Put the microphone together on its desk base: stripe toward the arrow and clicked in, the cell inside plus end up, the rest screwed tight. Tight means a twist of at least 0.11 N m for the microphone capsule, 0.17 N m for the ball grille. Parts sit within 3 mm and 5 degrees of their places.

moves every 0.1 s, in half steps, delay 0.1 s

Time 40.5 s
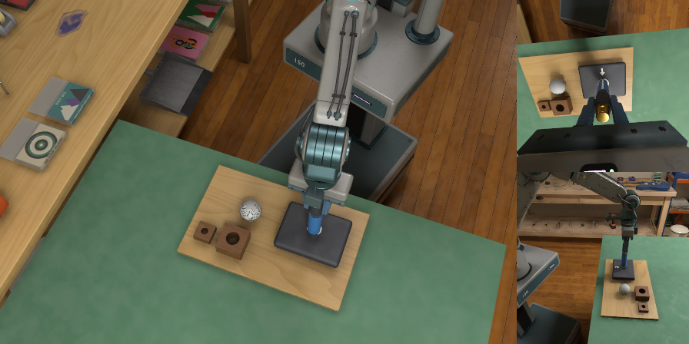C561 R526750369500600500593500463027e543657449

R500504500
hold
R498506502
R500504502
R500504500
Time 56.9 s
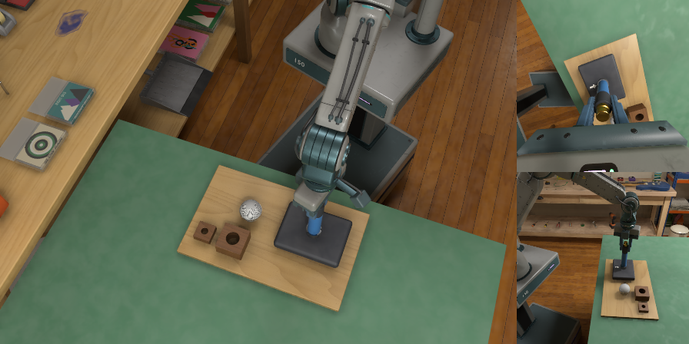C561 R526752369501600500435500424028e555659445

R500500500500586500500
R500500502500586500500
R500500502500586500500
R500500500502586500500
R500500500502586500500
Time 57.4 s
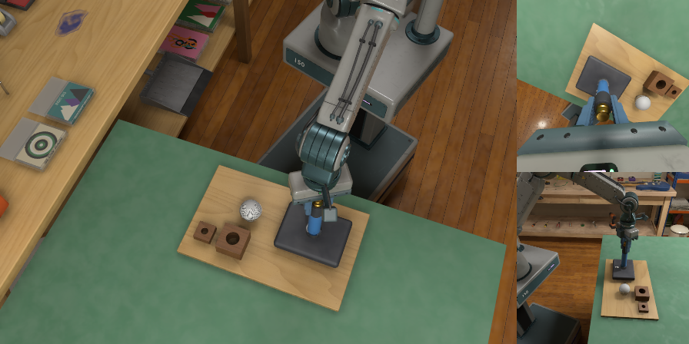C561 R526752369500600499401500488028e560660444

R500500500500574500500
R500500502500544500500
hold
hold
R500500500500500500515
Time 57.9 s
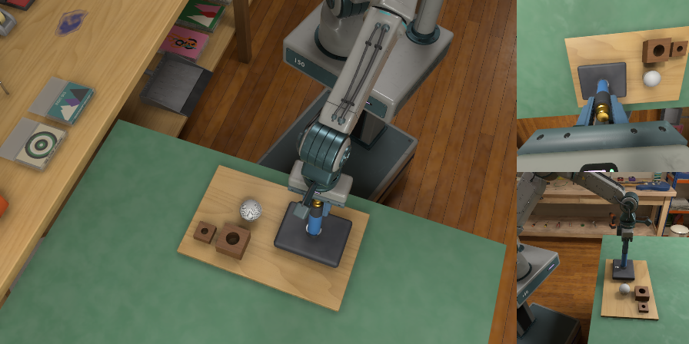C561 R526752369500600500407500537028e564662443

hold
hold
hold
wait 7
R500500500500500500495
hold
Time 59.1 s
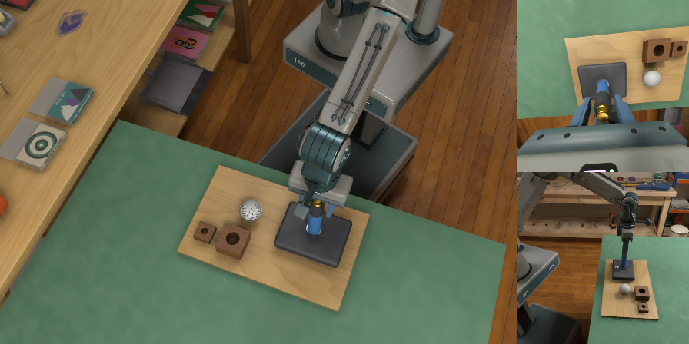C561 R526752369500600500407500537043e564662443

R498500500500500500495
hold
R500500502500500500495
hold
R500498500500500500495
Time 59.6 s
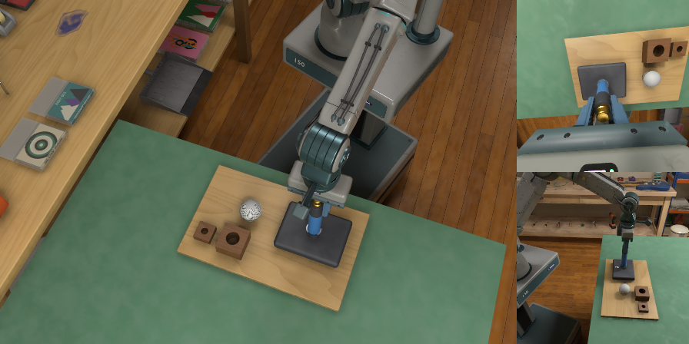C561 R526752369500600500407500537028e564662443

hold
hold
hold
hold
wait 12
R500500500500500500516
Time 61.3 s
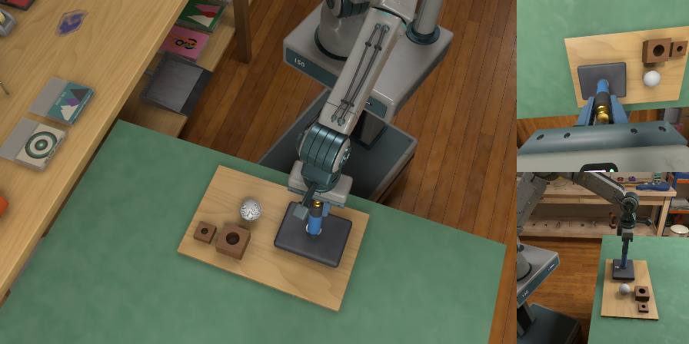C561 R526752369500600500407500537028e564662443

hold
hold
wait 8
R500500500500490500500
R500500502500466500500
R500498502500446500500
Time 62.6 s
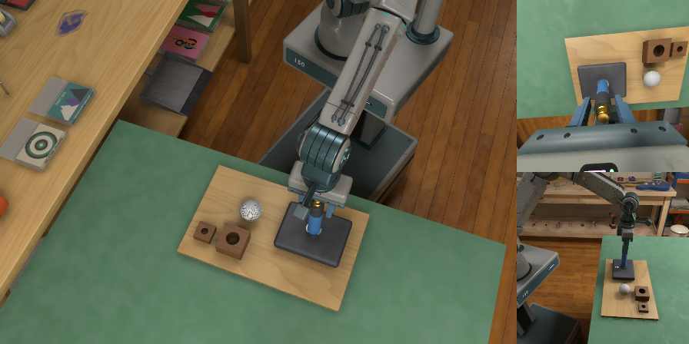C561 R526752369500600500406500535044e563662443

R498498502500436500500
R498500500500432500500
R498500500500432500500
R500500500500434500500
R500498500500434500500
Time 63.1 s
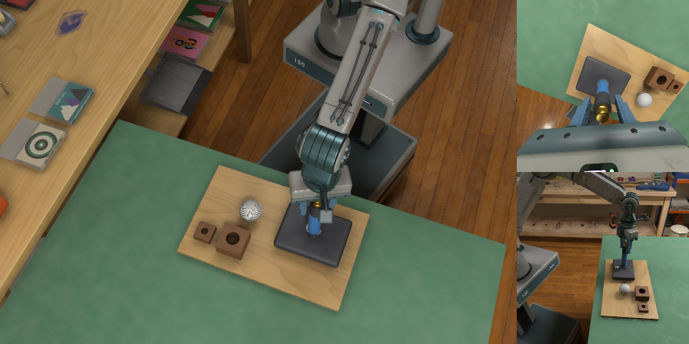C561 R526752369500600500402500482044e559660444

R500500500500432500500
R500500500500434500500
R500500500500434500500
R502498500498434500500
R500500500498432500500
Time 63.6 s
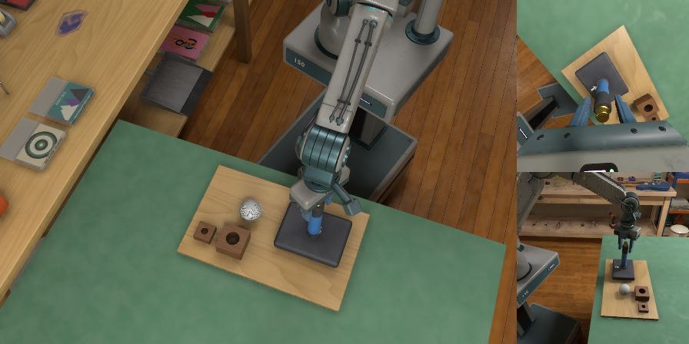C561 R526752369500600500427500432044e555659445

R500500500500434500500
R500500500500434500500
R500500500500434500500
R498500502500434500500
R500500500500434500500
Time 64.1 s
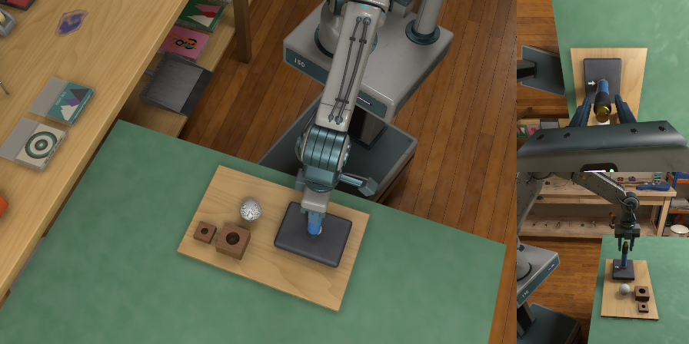C561 R526752369500600499477499403044e551658447

R500498500500432500500
R500498500500432500500
R498500500500434500500
R498502500500434500500
R500500500500434500500
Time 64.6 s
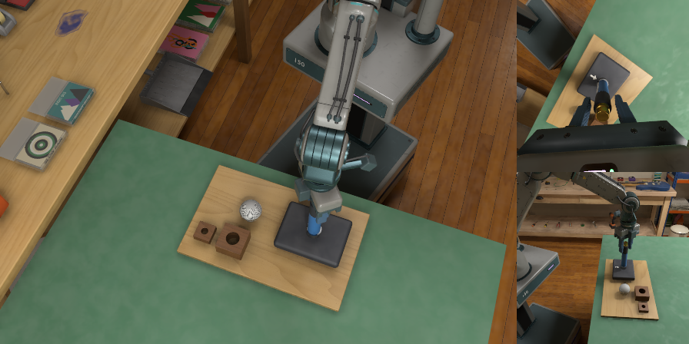C561 R526752369500600500534500406044e547658447

R500498502500434502500
R502500500500434500500
R502500500500432500500
R500500500500432500500
R500500502500442500500
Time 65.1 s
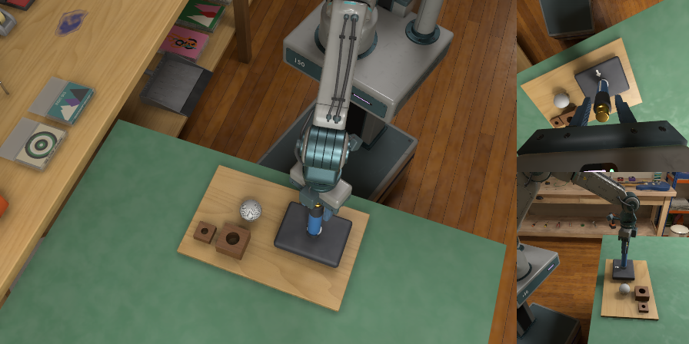C561 R526752369500600500580500440044e543658448

R500500502500468500500
hold
hold
hold
hold
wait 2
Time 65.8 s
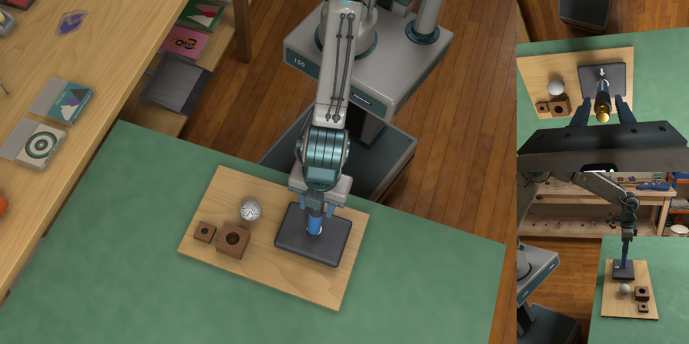C561 R526752369500600499593500463044e541657449

R498500500500500500495
hold
R500500500500500500495
hold
R500500500500500500495
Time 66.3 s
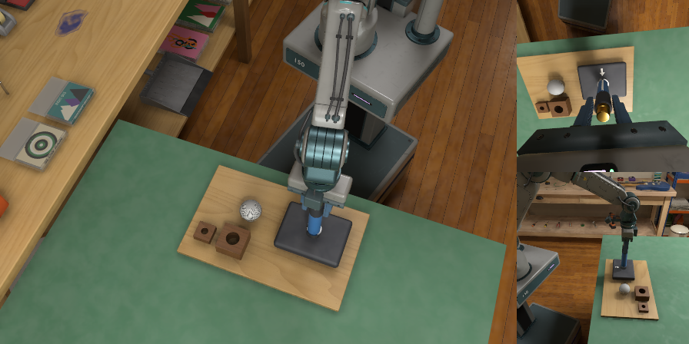C561 R526752369500600499593500463034e541657449

hold
R500500500500500500495
hold
R500500500500500500495
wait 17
R500500500500504500500
R500500500500516500500
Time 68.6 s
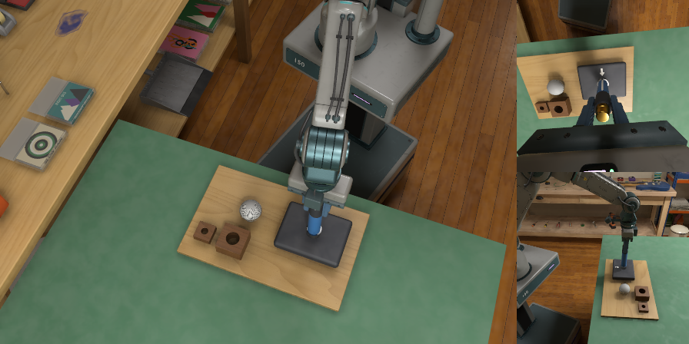C561 R526752369500600499593500463028e541658449

R500500502500528500500
R500500502500534500500
R500500500500534500500
R500500500500534500500
R500500500500534500500
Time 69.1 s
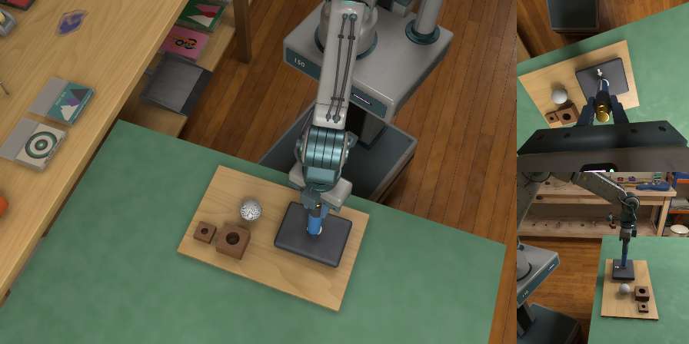C561 R526752369500600499581500442028e543657448

R500500500500532500500
R500500500500532500500
R500500500500534500500
R500500500500534500500
R500500500500534500500
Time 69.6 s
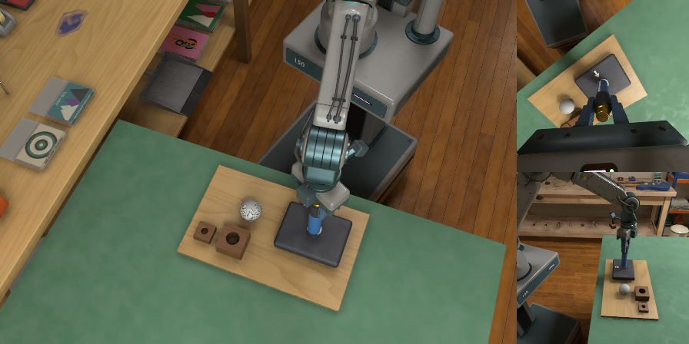C561 R526752369500600500561500421028e544658448

R500500500500532500500
R500500502500534500500
R500500502500534500500
R500500500500534500500
R500500500500532500500
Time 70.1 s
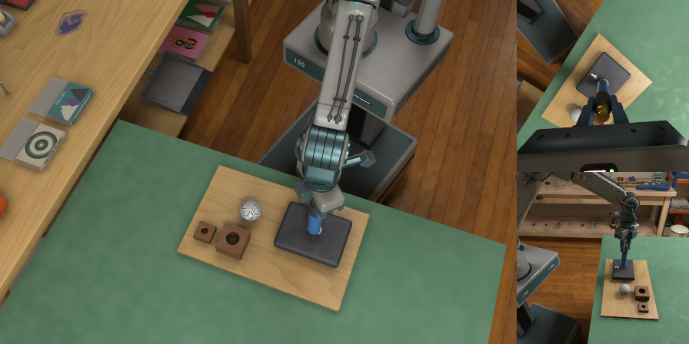C561 R526752369500600500535500406028e546658448

R500500500500532500500
R500500500500528500500
hold
R500500500500506500500
hold
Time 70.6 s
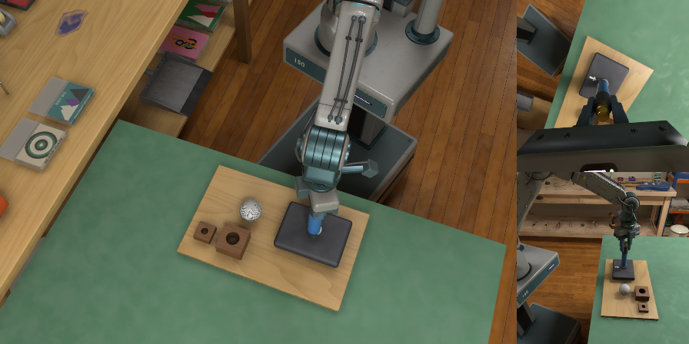C561 R526752369500600500515500401028e548658447

hold
R500500500500502500500
R500500500500524500500
R500500502500554500500
R500500502500574500500
R500500500500580500500
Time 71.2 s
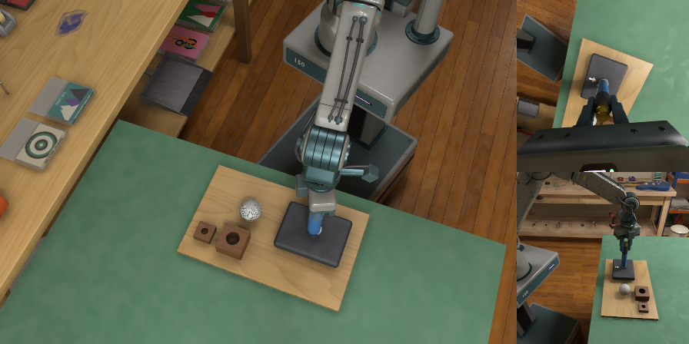C561 R526752369500600500498500400028e549658447

R500500500500582500500
R500500500500580500500
R500500500500580500500
R500500500500580500500
R500500500500580500500
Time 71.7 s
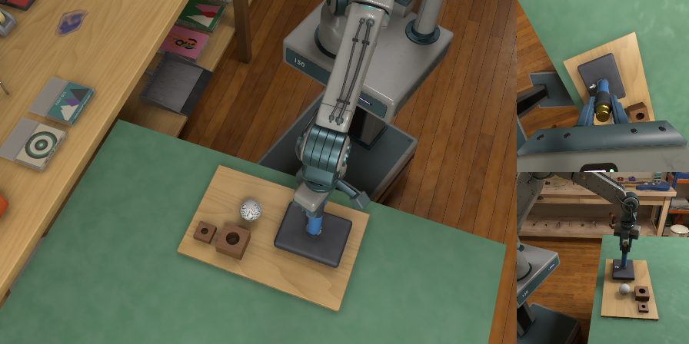C561 R526752369500600500434500425028e554659445

R500500500500580500500
R500500500500580500500
R500500500500582500500
R500500500500580500500
R500500500500580500500
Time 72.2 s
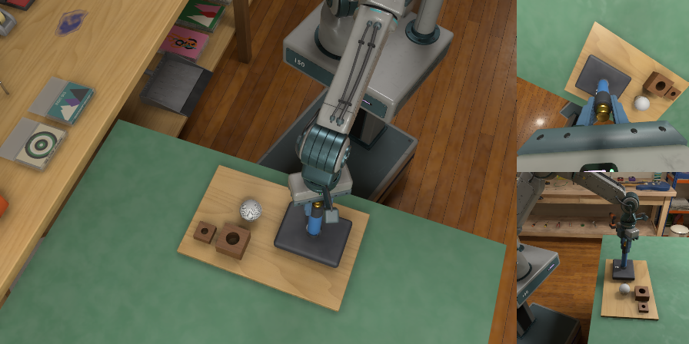C561 R526752369500600500401500485028e559660444

R500500500500578500500
R500500500500556500500
hold
hold
R500500500500500500500
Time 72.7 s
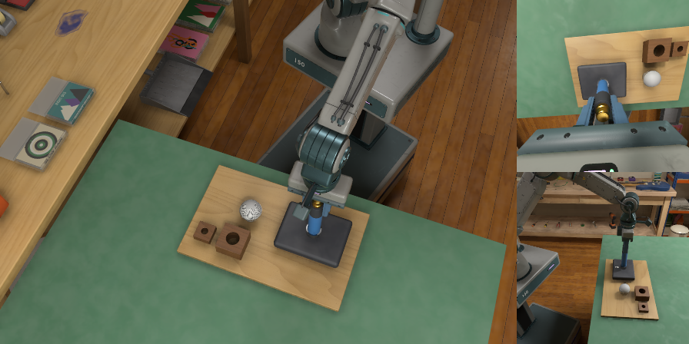C561 R526752369500600500407500537028e563662443

hold
hold
R500500500500500500516
hold
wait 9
R500500500500490500500
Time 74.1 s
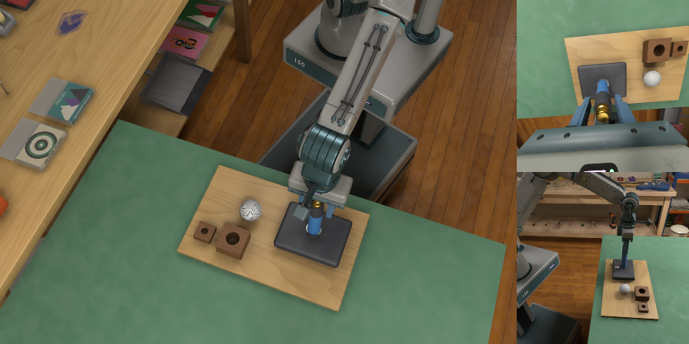C561 R526752369500600500407500537044e563662443

R500500500500466500500
R500500500500444500500
R498498502500434500500
R498498502500434500500
R500498500500434500500
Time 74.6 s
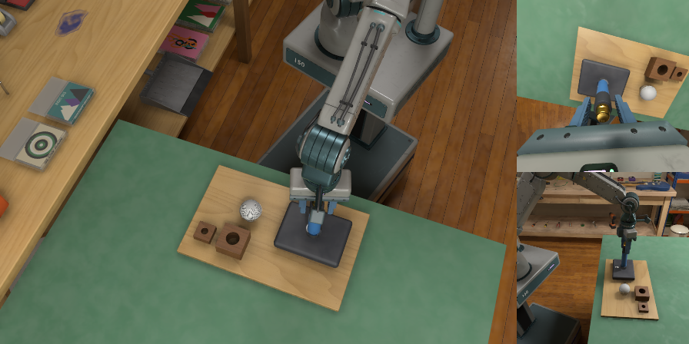C561 R526752369500600500400500500044e560661443

R500500500500434500500
R500500500500434500500
R498500502500434500500
R500500500500432500500
R500500500500432500500
